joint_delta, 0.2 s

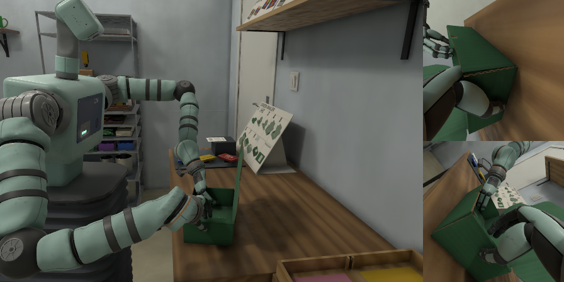R joints 19 43 -6 104 113 -74 -51, 477 -211 864, 35 34 -87, 11 91 40, 27, tips 11 19 104, 17 57 104, 3 61 104. L joints 95 36 -113 104 17 -36 51, 501 -8 818, 65 4 -76, 4 100 9, 5, tips 13 -29 104, 18 -47 105, 3 -48 105. Torso joints 230. Camera 490 -895 1276, 0 96 -27, 100 1 2

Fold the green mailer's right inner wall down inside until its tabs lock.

R514513480510472495529497t502502500i500504501m500501501 L498494498496503493501495t499490497i500505498m500501500
